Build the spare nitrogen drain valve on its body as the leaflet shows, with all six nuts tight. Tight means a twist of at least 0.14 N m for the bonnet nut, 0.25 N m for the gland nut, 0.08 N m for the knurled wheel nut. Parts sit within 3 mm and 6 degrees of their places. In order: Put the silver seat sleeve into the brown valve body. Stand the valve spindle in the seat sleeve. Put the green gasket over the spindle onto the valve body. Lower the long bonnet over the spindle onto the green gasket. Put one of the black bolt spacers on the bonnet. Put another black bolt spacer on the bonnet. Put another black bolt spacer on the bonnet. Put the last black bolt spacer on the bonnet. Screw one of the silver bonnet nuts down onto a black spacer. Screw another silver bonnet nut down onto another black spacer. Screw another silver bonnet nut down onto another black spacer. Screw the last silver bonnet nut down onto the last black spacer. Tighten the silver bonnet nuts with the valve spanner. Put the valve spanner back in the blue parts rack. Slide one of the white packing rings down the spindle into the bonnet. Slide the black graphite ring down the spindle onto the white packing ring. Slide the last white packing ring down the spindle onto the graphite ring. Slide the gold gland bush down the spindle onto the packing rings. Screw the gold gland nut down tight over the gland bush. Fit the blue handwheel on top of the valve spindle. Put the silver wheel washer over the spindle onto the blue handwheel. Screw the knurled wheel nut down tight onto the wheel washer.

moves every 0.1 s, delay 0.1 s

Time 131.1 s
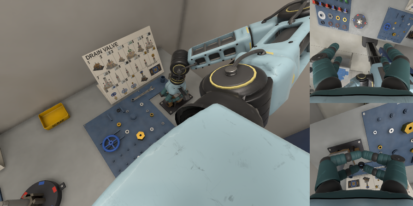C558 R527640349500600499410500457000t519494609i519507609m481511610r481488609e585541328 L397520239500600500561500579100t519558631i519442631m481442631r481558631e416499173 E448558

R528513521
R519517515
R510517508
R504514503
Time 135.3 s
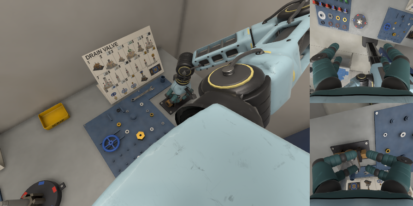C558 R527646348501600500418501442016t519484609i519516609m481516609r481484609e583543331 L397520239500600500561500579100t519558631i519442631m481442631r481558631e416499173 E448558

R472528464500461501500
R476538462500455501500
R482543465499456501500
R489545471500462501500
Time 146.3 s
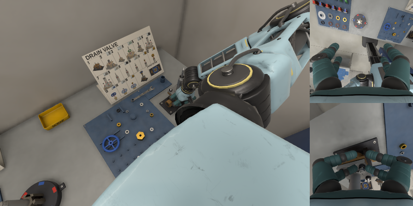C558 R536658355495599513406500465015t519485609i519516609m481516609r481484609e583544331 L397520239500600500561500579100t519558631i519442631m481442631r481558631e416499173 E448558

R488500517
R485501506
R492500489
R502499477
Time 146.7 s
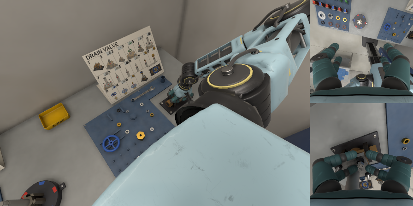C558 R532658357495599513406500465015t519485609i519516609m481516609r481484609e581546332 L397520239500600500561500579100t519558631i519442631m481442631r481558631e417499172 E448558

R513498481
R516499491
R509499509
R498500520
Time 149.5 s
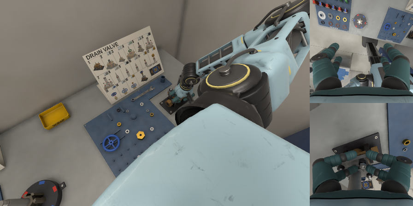C558 R533658358495599513406500465015t519485609i519516609m481516609r481485609e581545333 L396520239500600500561500579100t519558631i519442631m481442631r481558631e417499173 E448558

R502499478
R513498481
R516499491r500503499
R509499509
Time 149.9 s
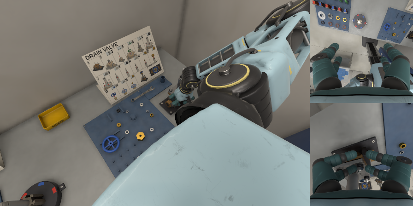C558 R535658353495599513406500465015t519485609i519516609m481515609r481483609e582543331 L397520239500600500561500579100t519558631i519442631m481442631r481558631e416499172 E448558

R498500520
R488500517
R485500507
R492500489
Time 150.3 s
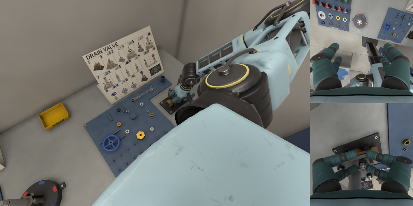C558 R533658359495599513406500465015t519485609i519516609m481516609r481485609e581545333 L396520239500600500561500579100t519558631i519442631m481442631r481558631e417499173 E448558

R503499477
R514499481
R515499491e507495493
R508499509e503502497
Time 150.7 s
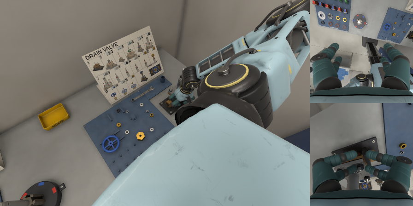C558 R535658353495599513406500465015t519485609i519516609m481515609r481484609e582543332 L397520239500600500561500579100t519558631i519442631m481442631r481558631e416499172 E448558

R498500520e497507503
R488501517
R486500506
R492500488
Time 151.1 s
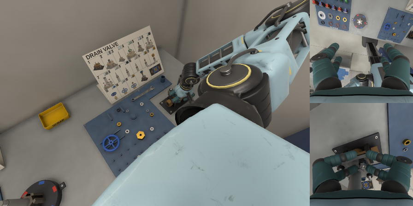C558 R533658359495599513406500465015t519485609i519516609m481516609r481485609e581545333 L396520239500600500561500579100t519558631i519442631m481442631r481558631e417499173 E448558

R502499477
R513499481
R515499491
R509499509
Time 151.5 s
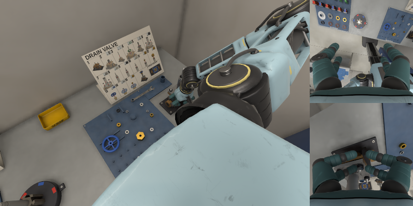C558 R535658353495599513406500465015t519485609i519516609m481515609r481484609e582543331 L397520239500600500561500579100t519558631i519442631m481442631r481558631e416499173 E448558

R498500520
R488500517
R485500507
R492500489
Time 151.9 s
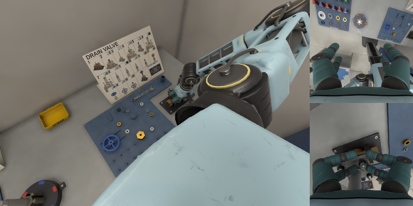C558 R533658359495599513406500465015t519485609i519516609m481516609r481485609e581545333 L396520239500600500561500579100t519558631i519442631m481442631r481558631e417498173 E448558

R502499478
R513499481
R516499491
R509499509
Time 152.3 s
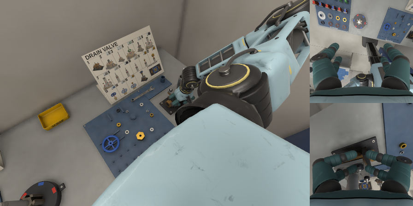C558 R535658353495599513406500465015t519485609i519516609m481515609r481484609e582543331 L397520239500600500561500579100t519558631i519442631m481442631r481558631e416499173 E448558

R498500520
R488500517
R486501506
R492500488
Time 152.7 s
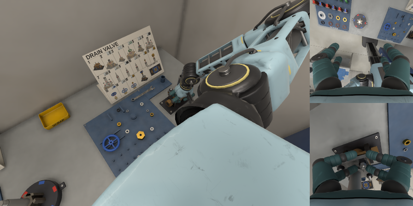C558 R533658359495599513406500465015t519485609i519516609m481516609r481485609e581545333 L396520239500600500561500579100t519558631i519442631m481442631r481558631e417498173 E448558

R502499477
R513498481
R515499491
R509499509
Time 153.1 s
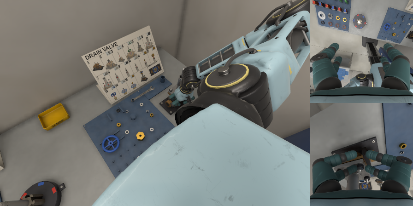C558 R535658353495599513406500465015t519485609i519516609m481515609r481484609e582543332 L397520239500600500561500579100t519558631i519442631m481442631r481558631e416499173 E448558

R498500520
R488500517
R485500507
R492501489
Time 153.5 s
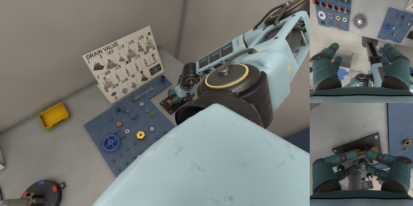C558 R533658359495599513406500465015t519485609i519516609m481516609r481485609e581545333 L396520239500600500561500579100t519558631i519442631m481442631r481558631e417498173 E448558

R502499478
R513499481
R516499490
R509499508
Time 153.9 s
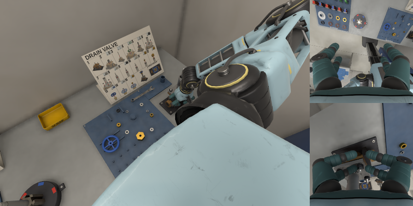C558 R535658353495599513406500465015t519485609i519516609m481515609r481484609e582543332 L397520239500600500561500579100t519558631i519442631m481442631r481558631e416499173 E448558

R498499520
R488500518
R486501506
R492500489
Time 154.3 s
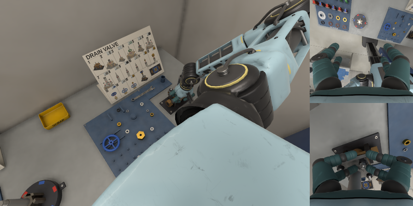C558 R533658359495599513406500465015t519485609i519516609m481516609r481485609e581545334 L396520239500600500561500579100t519558631i519442631m481442631r481558631e417498173 E448558

R502499478
R513499481
R516499489
R512499498
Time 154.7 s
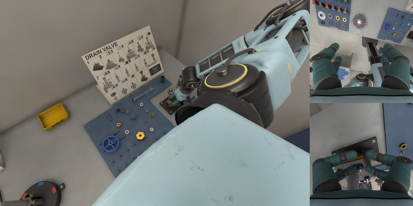C558 R535658353495599513406500465015t519485609i519516609m481515609r481484609e582543332 L397520239500600500561500579100t519558631i519442631m481442631r481558631e416499173 E448558

hold
R502500501
hold
hold
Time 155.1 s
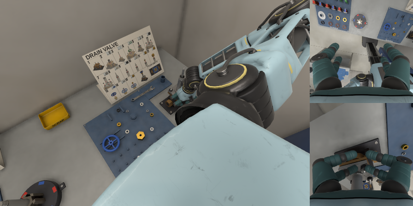C558 R537658354495599513406500465015t519485609i519516609m481516609r481485609e582542331 L396520239500600500561500579100t519558631i519442631m481442631r481558631e417498173 E448558

hold
hold
R501491499
R500481499
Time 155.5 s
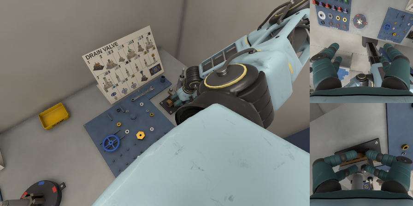C558 R537658354495599513406500465015t519485609i519516609m481516609r481485609e583542331 L397520239500600500561500579100t519558631i519442631m481442631r481558631e416498173 E448558

R496475497
R491475494500498500500e510492488
R481479489499490500500e504498495
R471484486498481499500
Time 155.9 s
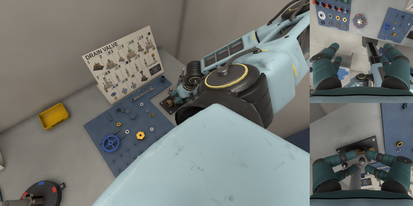C558 R534649352495599513408500462015t519485609i519516609m481515609r481485609e585539327 L397520239500600500561500579100t519558631i519442631m481442631r481558631e416499173 E448558

R465495486498472499500
R462505490497466498500
R461516496497460498500
R460524501497454497500
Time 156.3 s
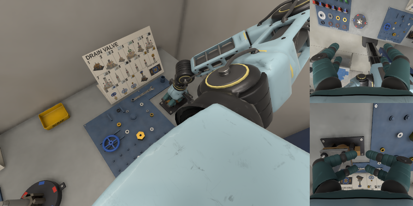C558 R521650349494600507429500429015t519485609i519516609m481515609r481485609e580544334 L396520239500600500561500579100t519558631i519442631m481442631r481558631e416499173 E448558

R458529505498448496500
R456532506498445496500
R457533505499447496500
R460533505500452496500
